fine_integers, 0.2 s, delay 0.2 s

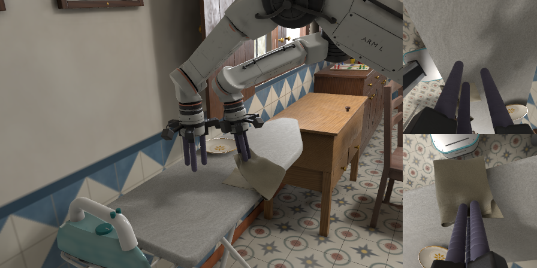R 632 66 966, -20 -1 -98, -53 84 10, 9. L 699 243 1002, 0 -1 -100, 100 0 0, 40. Camera 157 949 1411, 55 -76 -34, -82 -57 -7
63194,6566,96592,8299,-28217,-729,910,69933,24257,100223,22204,22193,-85,4015

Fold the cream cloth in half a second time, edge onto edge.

65429,6789,91889,8167,-27305,-998,439,69917,24277,100227,22203,22192,-103,4015
